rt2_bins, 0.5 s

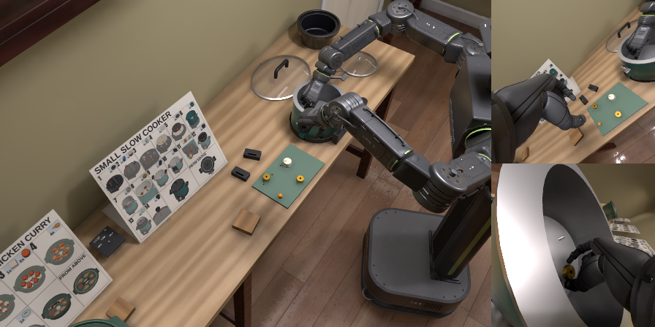R 584 -135 70, 27 -5 -96, 18 98 1, 17, tips 5 18 105, 21 58 105, 6 37 55, -8 35 50, -18 34 45. L 563 199 320, -1 -1 -100, -87 49 0, 20, tips 13 -17 104, 13 -62 105, 6 -37 62, -9 -34 55, -19 -34 49. Base. Camera 569 1144 1399, 12 -59 -80, -98 -19 0

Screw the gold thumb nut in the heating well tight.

0 128 128 128 128 128 128 255 136 141 127 122 114 125 128 128 129 128 128 129 128 128 129 128 128 128 128 128 128 193 128 128 128 128 128 128 128 128 128 128 128 128 128 128 128 128 128 128
